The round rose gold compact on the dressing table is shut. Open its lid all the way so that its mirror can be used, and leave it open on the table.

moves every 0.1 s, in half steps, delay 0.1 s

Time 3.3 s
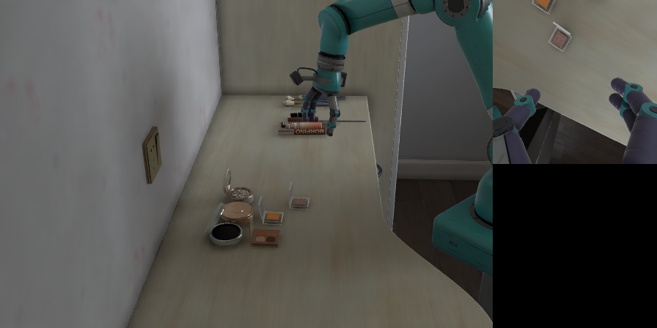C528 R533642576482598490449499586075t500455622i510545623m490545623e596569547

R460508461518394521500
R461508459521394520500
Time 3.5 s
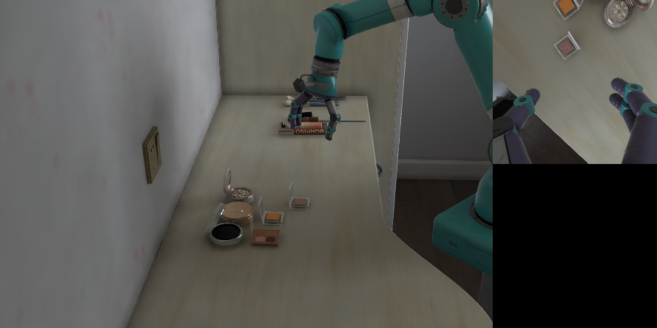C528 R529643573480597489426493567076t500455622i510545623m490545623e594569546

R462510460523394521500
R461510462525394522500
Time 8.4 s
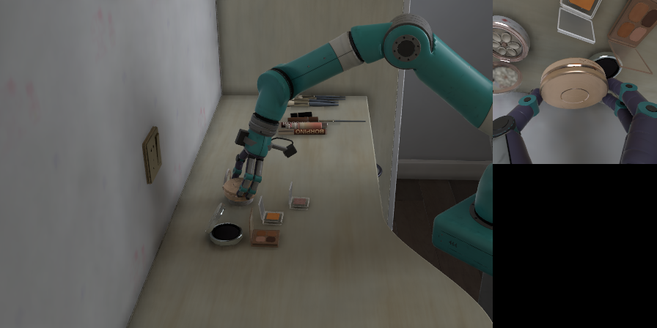C528 R490662546461591486524495403064t500460622i510539623m490537623e570586541

R558498436501538498500
R559500434500538500500
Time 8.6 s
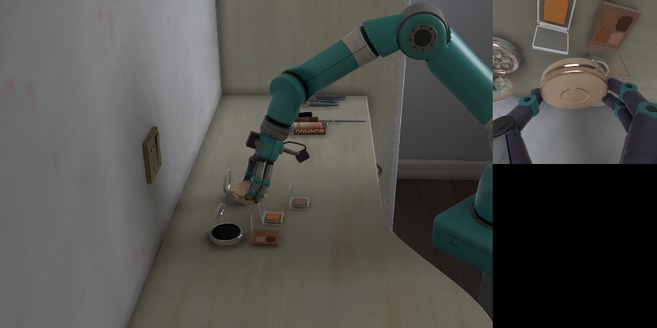C528 R496661540460591491512495401064t500460622i510539623m490537623e575580537

R559500434500538500500
R561500435498538499500
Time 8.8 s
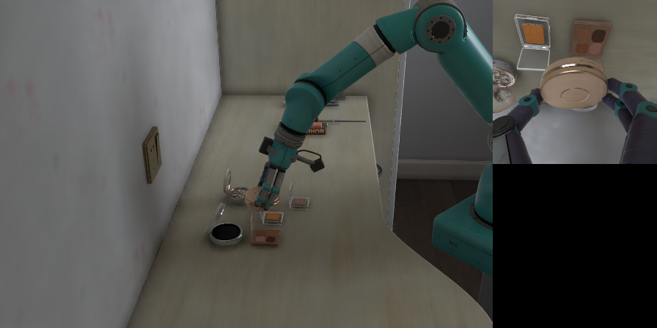C528 R502661533458591497498496400064t500460622i510539623m490537623e580575532

R559500434498538499500
R559500434499538497500
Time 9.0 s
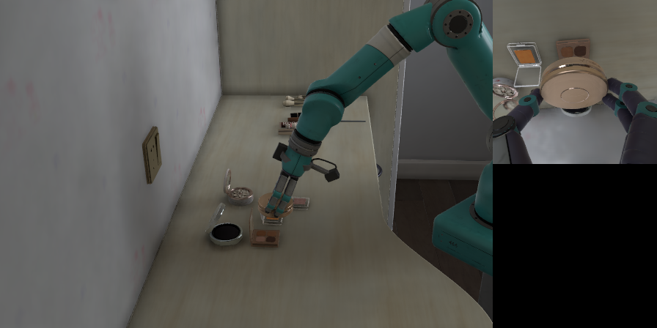C528 R509661526458591502485495401064t500460622i510539623m490537623e585572527

R559500434499540497500
R558502438498540499500
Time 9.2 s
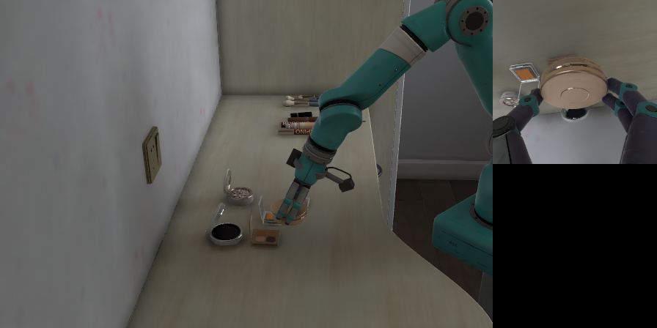C528 R515661519459591508472496404064t500460622i510539623m490537623e589570523

R552508444498536499500
R545518453500532500500
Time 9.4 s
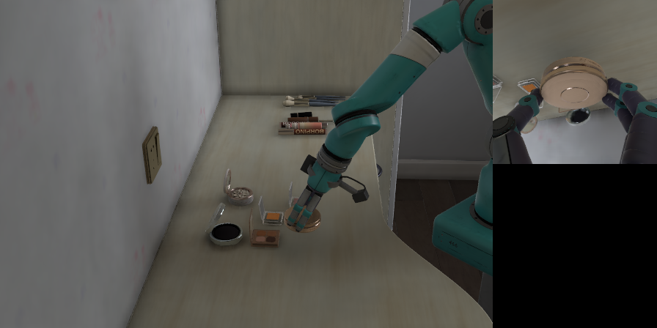C528 R521662513461591513458495409064t500460622i510539623m490537623e592568519

R529534470500520500500
R513550484
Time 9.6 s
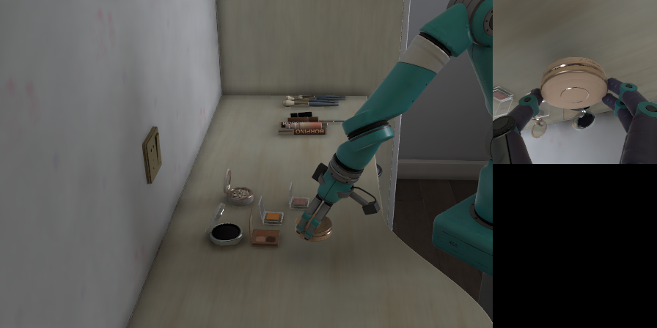C528 R524663509462591517451495413064t500460622i510539623m490537623e593568516

R505560496
R501560498498500499500
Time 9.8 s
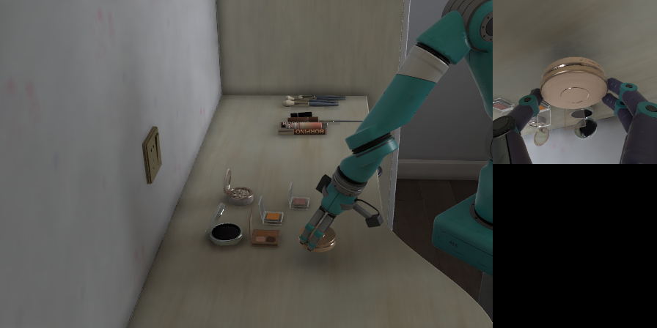C528 R526670507462591518448495415064t500460622i510539623m490537623e591570514

R502546501
R502528501
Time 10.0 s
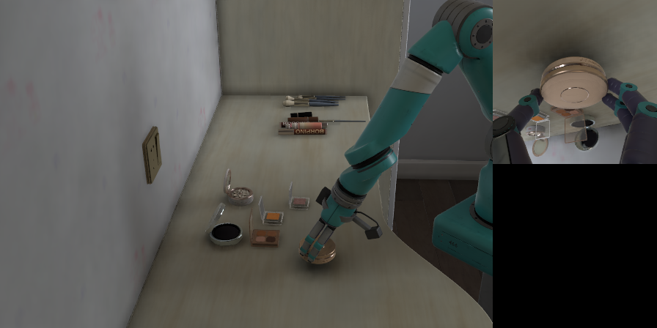C528 R526676507463591518448495415064t500460622i510539623m490537623e587572512

R500516500
R500512500
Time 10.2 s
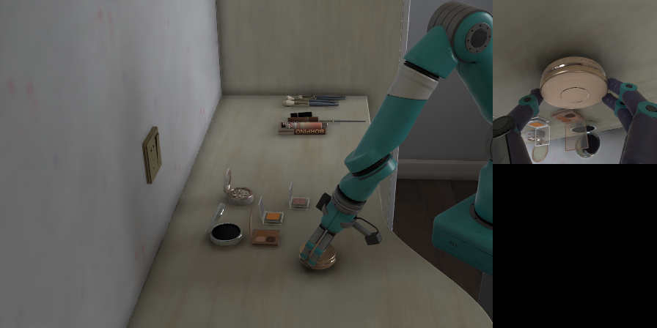C528 R526678507463591517448495415064t500460622i510539623m490537623e585574512

hold
hold
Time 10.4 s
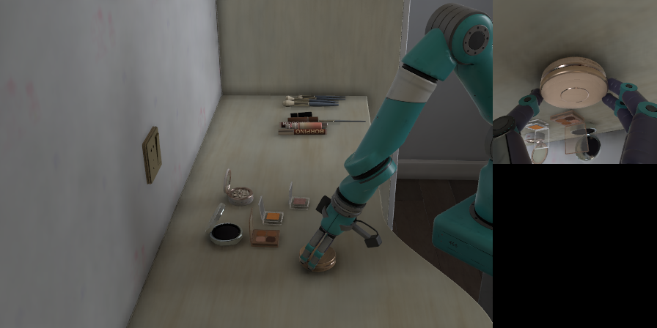C528 R526680507463591517448495415064t500460622i510539623m490537623e584575511

hold
Rt500505500i500495500m500496500
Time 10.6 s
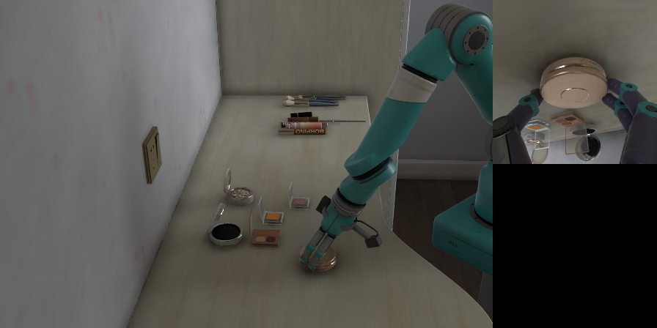C528 R526679507463591517448495415064t500460622i510539623m490537623e584575511

R498498499t500501500i500500501m500500501
R498496499t500499500i500502500m500502500
R500496500t500497500i500503500m500503500
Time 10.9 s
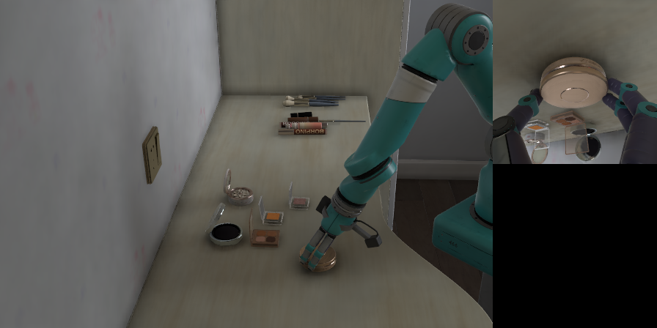C528 R526679507463591517448495415065t500459622i510540623m490537624e584575511

Rt500496500i500503500m500504500
R500498500501498498500t500492500i500507500m500509500
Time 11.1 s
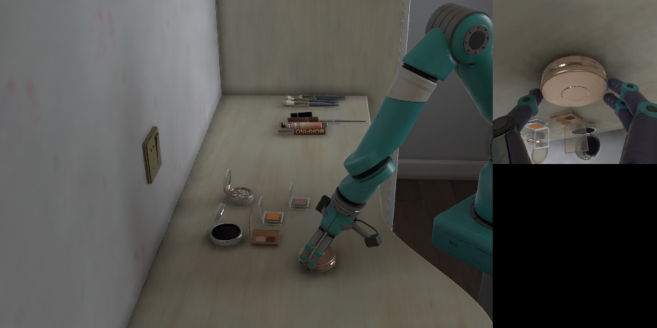C528 R526679507463591517448495415067t500458622i510541623m490539624e584574512

R500498500500486491500t500492500i500508500m500510500
R499500502498474486500
